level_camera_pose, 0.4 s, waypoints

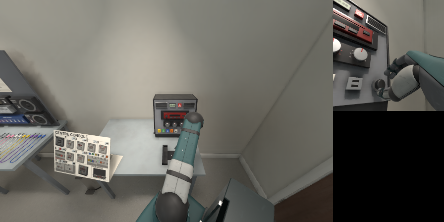R 193 703 655, 4 38 92, 54 -79 30, 35, tips 15 22 125, 21 72 126, 4 72 125. Base. Head -50 36. Camera 808, 0 58 81, 100 0 0
R548676414504538592554421530035t500500500i500500500m500500500 B500500500 E500500

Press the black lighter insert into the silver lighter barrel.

R549678414503538593554421530018t500509500i500490500m501491501 E499500
